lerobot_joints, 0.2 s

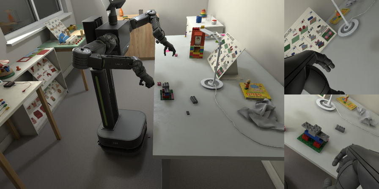R joints 48 101 -63 134 85 -49 31, 341 -317 891, -29 18 -94, 95 18 -26, 18, tips 14 18 90, 14 60 91, 5 36 62, -8 34 55, -18 33 50. L joints 105 62 -117 137 46 -69 87, 438 192 907, 0 0 -100, -100 -1 0, 52, tips 13 -7 104, 20 -71 105, 6 -72 105, -8 -34 55, -18 -33 50. Torso joints 670. Base. Camera 586 -1349 1527, -21 81 -55, 97 22 -6
{"right_j1.pos": 47.7, "right_j2.pos": 100.8, "right_j3.pos": -62.9, "right_j4.pos": 133.9, "right_j5.pos": 85.1, "right_j6.pos": -49.3, "right_j7.pos": 30.9, "right_grip.pos": 22, "right_thumb_x.pos": 13.7, "right_thumb_y.pos": 18.0, "right_thumb_z.pos": 90.1, "right_index_x.pos": 14.2, "right_index_y.pos": 60.3, "right_index_z.pos": 91.2, "right_middle_x.pos": 5.3, "right_middle_y.pos": 36.4, "right_middle_z.pos": 62.2, "right_ring_x.pos": -8.4, "right_ring_y.pos": 33.7, "right_ring_z.pos": 55.5, "right_little_x.pos": -17.8, "right_little_y.pos": 33.0, "right_little_z.pos": 50.1, "left_j1.pos": 105.1, "left_j2.pos": 61.5, "left_j3.pos": -117.4, "left_j4.pos": 137.1, "left_j5.pos": 46.1, "left_j6.pos": -69.0, "left_j7.pos": 87.2, "left_grip.pos": 64, "left_thumb_x.pos": 12.6, "left_thumb_y.pos": -7.2, "left_thumb_z.pos": 104.5, "left_index_x.pos": 20.3, "left_index_y.pos": -71.3, "left_index_z.pos": 105.1, "left_middle_x.pos": 5.6, "left_middle_y.pos": -71.8, "left_middle_z.pos": 105.5, "left_ring_x.pos": -8.4, "left_ring_y.pos": -33.7, "left_ring_z.pos": 55.3, "left_little_x.pos": -17.7, "left_little_y.pos": -32.7, "left_little_z.pos": 49.8, "t1.pos": 670.1, "forward.pos": 0.0, "left.pos": 0.0, "turn_left.pos": 0.0}

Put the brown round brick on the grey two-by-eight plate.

{"right_j1.pos": 47.8, "right_j2.pos": 89.3, "right_j3.pos": -59.9, "right_j4.pos": 138.7, "right_j5.pos": 66.8, "right_j6.pos": -57.1, "right_j7.pos": 48.3, "right_grip.pos": 22, "right_thumb_x.pos": 13.8, "right_thumb_y.pos": 17.5, "right_thumb_z.pos": 90.1, "right_index_x.pos": 14.2, "right_index_y.pos": 60.4, "right_index_z.pos": 91.1, "right_middle_x.pos": 5.4, "right_middle_y.pos": 36.5, "right_middle_z.pos": 62.0, "right_ring_x.pos": -8.4, "right_ring_y.pos": 33.8, "right_ring_z.pos": 54.7, "right_little_x.pos": -17.3, "right_little_y.pos": 33.1, "right_little_z.pos": 49.6, "left_j1.pos": 105.1, "left_j2.pos": 61.6, "left_j3.pos": -117.4, "left_j4.pos": 137.1, "left_j5.pos": 46.1, "left_j6.pos": -69.0, "left_j7.pos": 87.2, "left_grip.pos": 64, "left_thumb_x.pos": 12.7, "left_thumb_y.pos": -7.2, "left_thumb_z.pos": 104.5, "left_index_x.pos": 20.4, "left_index_y.pos": -71.8, "left_index_z.pos": 105.3, "left_middle_x.pos": 5.7, "left_middle_y.pos": -71.8, "left_middle_z.pos": 105.4, "left_ring_x.pos": -8.4, "left_ring_y.pos": -33.8, "left_ring_z.pos": 55.3, "left_little_x.pos": -17.5, "left_little_y.pos": -32.6, "left_little_z.pos": 49.9, "t1.pos": 670.1, "forward.pos": 0.0, "left.pos": -0.1, "turn_left.pos": 0.0}
